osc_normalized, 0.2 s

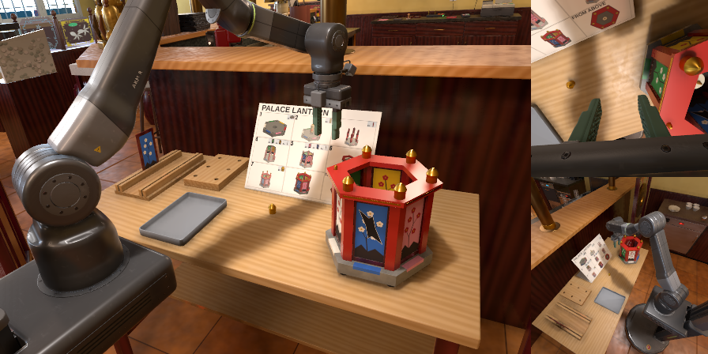R 626 -251 278, 0 0 -100, -21 -98 0, 44. Base. Camera -222 -630 610, 74 51 -44, 54 -84 -7

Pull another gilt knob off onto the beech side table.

[0.024, -0.277, 0.028, 0.001, 0.001, -0.057, 0.20, 0.000, 0.000, 0.000]
